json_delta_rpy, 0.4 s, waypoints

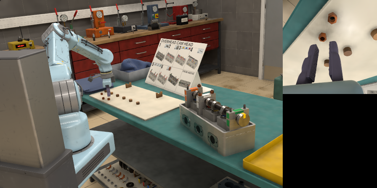R 641 163 48, 0 0 -100, 89 46 0, 20. Base. Camera -688 -627 535, 87 39 -32, 38 -92 -9

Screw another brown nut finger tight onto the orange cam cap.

{"arm": {"position": {"x": -7.8, "y": 1.1, "z": -23.4}, "rotation": {"roll": 0.3, "pitch": -0.1, "yaw": 2.0}}, "base": {"forward": 0.1, "left": 0.2, "turn_left": 0.0}}
